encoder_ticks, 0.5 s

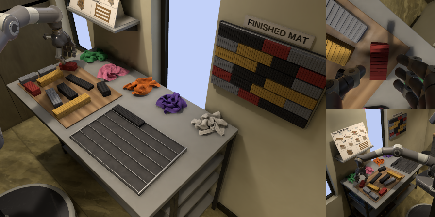R joints -43 63 6 49 -27 74 -18, 594 550 91, 6 6 -100, 70 71 9, 60, tips 0 -43 176, 30 40 178, 0 40 178, -30 40 178. Torso joints 730. Base. Camera 292 -976 955, 42 62 -66, 83 -55 1
1557,2766,2120,2604,1739,2895,1846,60,0,-43,176,30,40,178,0,40,178,-30,40,178,730,0,0,2048

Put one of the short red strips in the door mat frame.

1558,2790,2122,2613,1748,2855,1862,36,0,-30,176,30,28,178,0,28,178,-30,28,178,730,0,0,2048
